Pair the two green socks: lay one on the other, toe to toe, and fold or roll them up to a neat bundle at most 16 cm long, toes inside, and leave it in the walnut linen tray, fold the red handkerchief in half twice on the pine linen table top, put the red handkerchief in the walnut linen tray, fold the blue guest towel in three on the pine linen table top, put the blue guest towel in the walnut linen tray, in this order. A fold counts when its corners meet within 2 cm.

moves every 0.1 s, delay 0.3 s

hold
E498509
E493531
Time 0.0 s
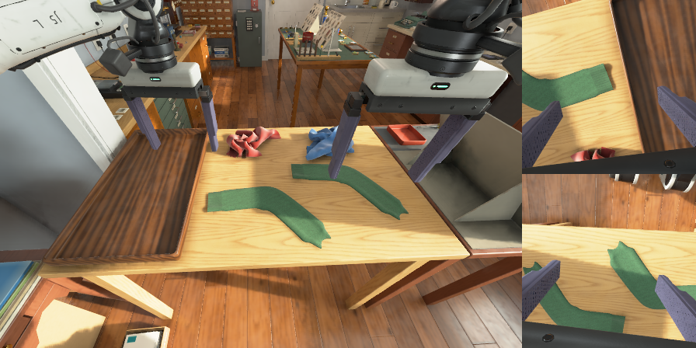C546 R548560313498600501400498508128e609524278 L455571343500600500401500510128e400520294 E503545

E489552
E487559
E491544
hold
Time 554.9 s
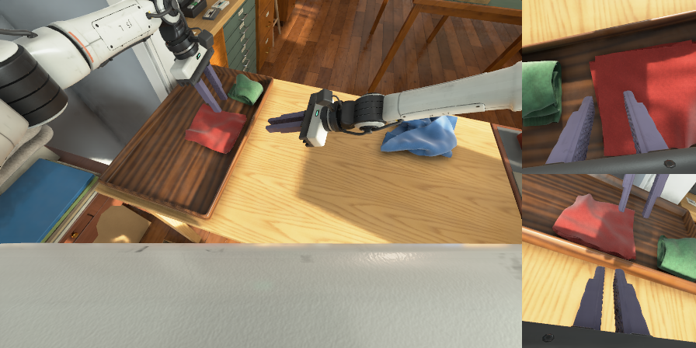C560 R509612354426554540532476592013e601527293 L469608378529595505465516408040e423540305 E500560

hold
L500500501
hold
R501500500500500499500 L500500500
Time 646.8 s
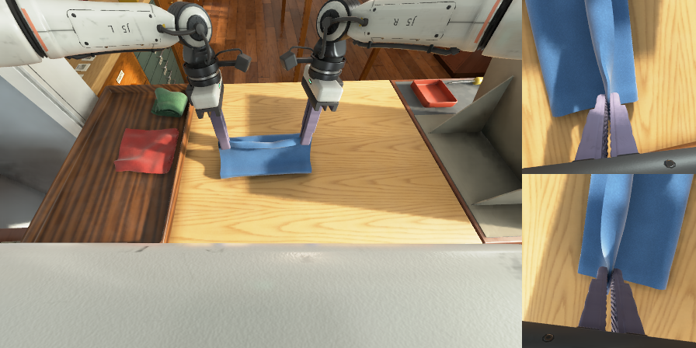C560 R531607339493598479494520598006e584524301 L476607335510597479502479402005e411526301 E500560

hold
hold
L499500500499500500500
hold
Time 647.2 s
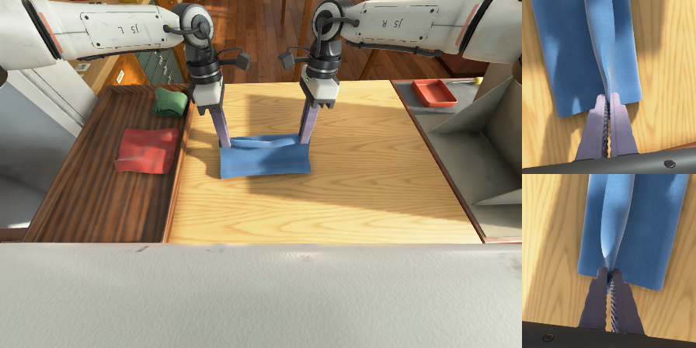C560 R531608341494597477494522597006e581527302 L476608337510597477502477403005e414528303 E500560

hold
hold
R500503503 L500503503
R499507506499500500500 L499507507
R499510509 L498510509499500500500
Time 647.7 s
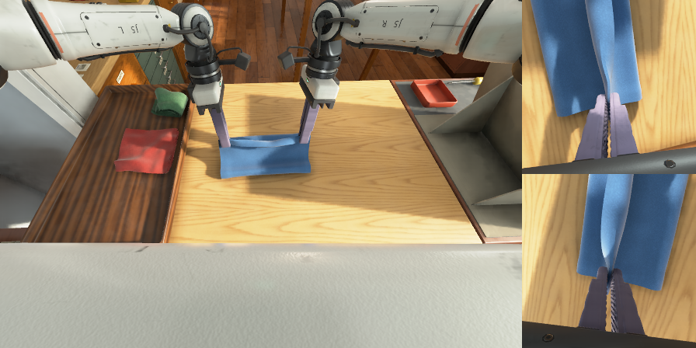C560 R531608341494597478494522597006e581526302 L476608337510597477502477403005e414528303 E500560

R499512510499500500500 L498511510
R499511509 L499511509499500500500
R499511507 L500511508
R499510507 L500511507
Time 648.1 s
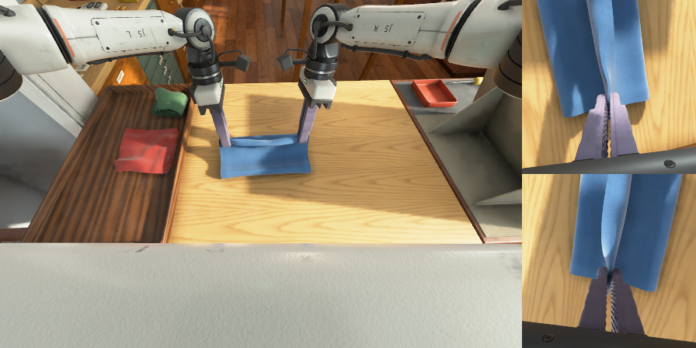C560 R531611344494597476494523597006e578529303 L475611340510597476502476403005e416530303 E500560

R499509506 L500510505
R499508504 L499509504501500500500
R500508504501500500500 L499508504e504501501
R500508503 L500507504
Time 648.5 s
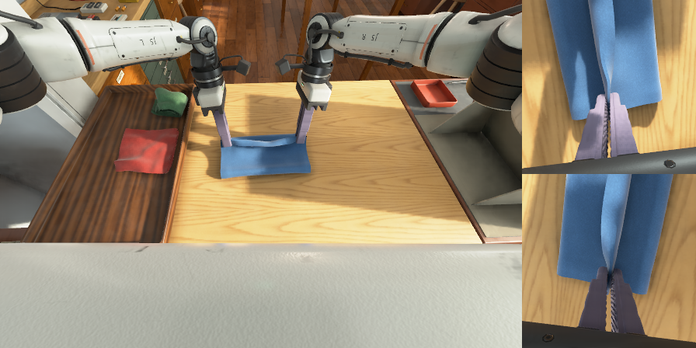C560 R531616347494597476494524597006e573533304 L475616344510596475502475403005e420534304 E500560

R500506502501500500500 L500506503501500500500
R500504501 L500504501
R500501501
hold
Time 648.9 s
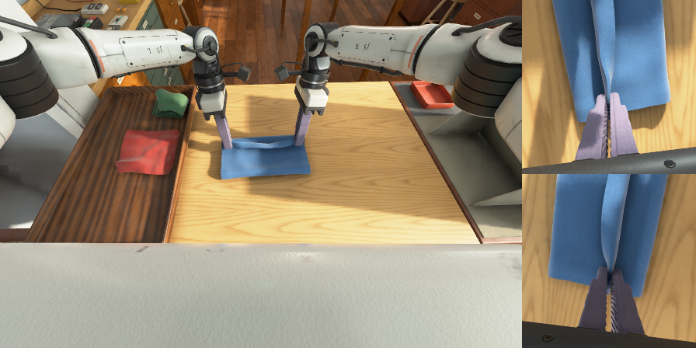C560 R530620349494597477494523597006e571536305 L475620345510597476502476403005e422536305 E500560

L500500500
hold
R500499502502500500500 L500500501501500500500
R499499504503500501500 L500499502503500500500
R500499505504500501500 L500499503504500500500
R500499505504500500500 L500499504504500500500
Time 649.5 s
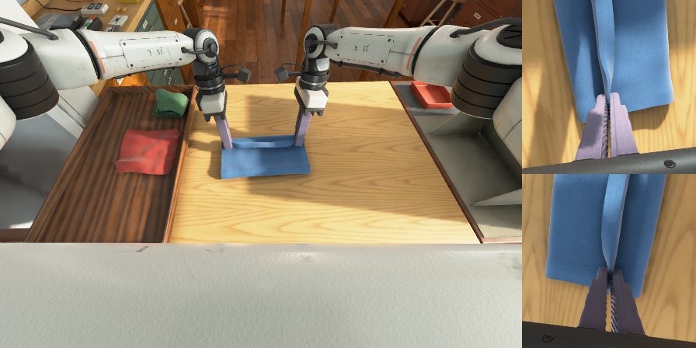C560 R530621349494597477494522597006e571536304 L475621346510597477502477403005e422537305 E500560

R500498505504500500500 L499499505503500500500
R500498504503500500500 L499498504503500500500
R500499502502500500500 L500499502
hold
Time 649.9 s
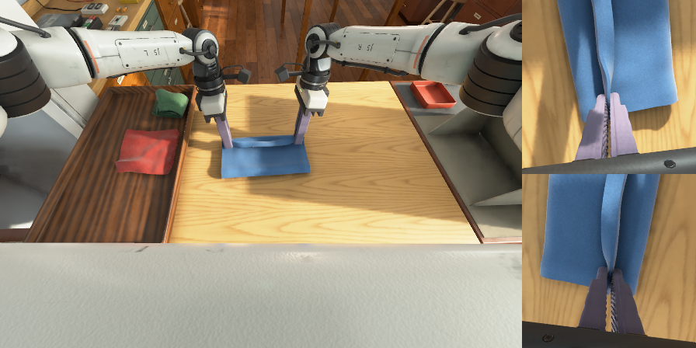C560 R530620351493598483494517598007e573535304 L475620347510598482502482402005e420535304 E500560

L500500500501500500500
hold
hold
hold
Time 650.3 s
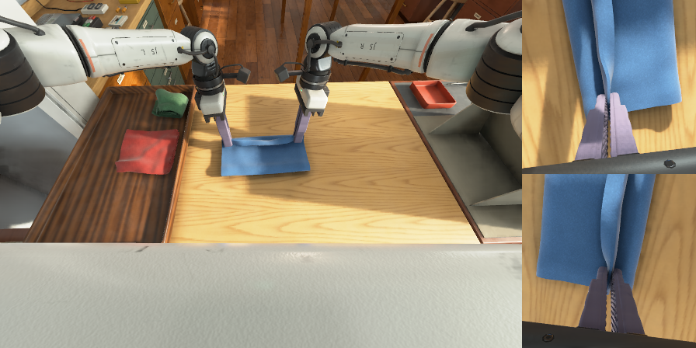C560 R530620352493599486494514599006e574534304 L475620348510598485502484401005e419535304 E500560

R501500500501500500500 L500500500501500500515
R501500501502500500508 L500500501502500500510
R500500503503500501500 L500500502502500501500
R500500504503500501517 L500500503502500501519
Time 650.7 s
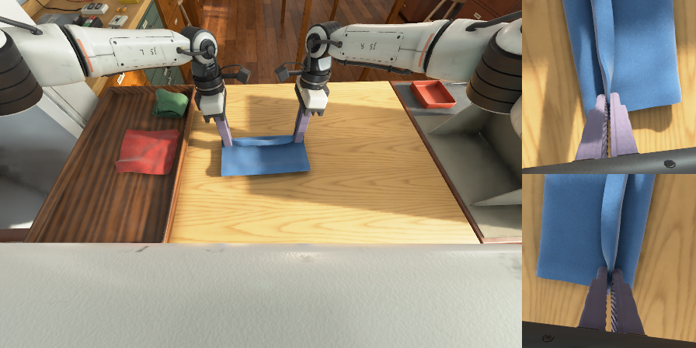C560 R530620352493599486494514599006e574534304 L475620348510598486502485401005e418534304 E500560

R500499505502500500500 L500499504503500500500
R499499505502500500509 L499499505503500500518
R498499505503500500500 L499499505503500500500
R499499505503500500508 L500499505503500500508
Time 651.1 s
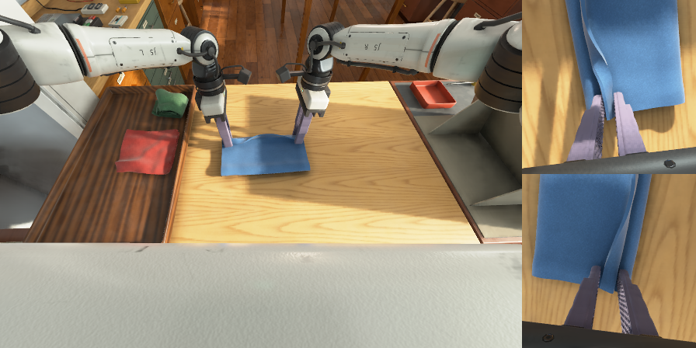C560 R530620353492599490494510599024e576533303 L475620348509599489502489401016e418534304 E500560

R500499504503500500500 L499499505503500500500
R499499505503500500509 L499499505503500500509
R499499505503500501500 L500499505
R500499504502500501509 L501499505502500501509
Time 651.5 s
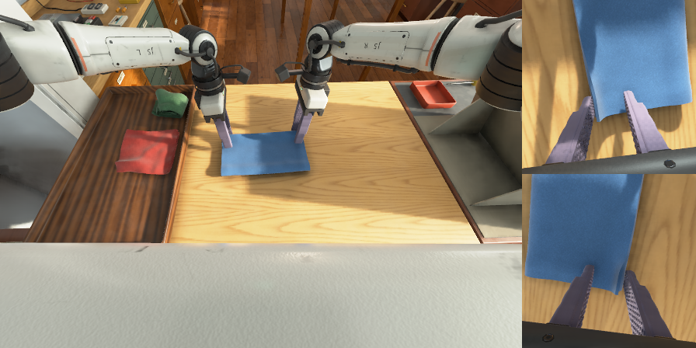C560 R530619355493600494494506600040e576533304 L475619350509599493502493400040e417533304 E500560

R500499504502500500500 L501499504503500501500
R500498505503500500500 L500499504503500500500
L498499504
R500499501
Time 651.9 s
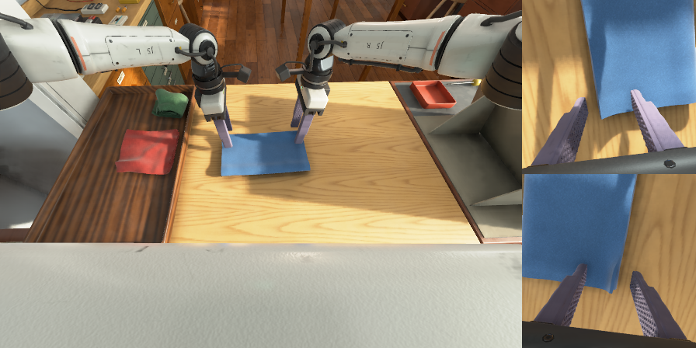C560 R530619357492600497494502600058e577532303 L475619353509600497502497400058e417532304 E500560

R500500501
R500500501500500500505 L500500500500500500505
hold
hold
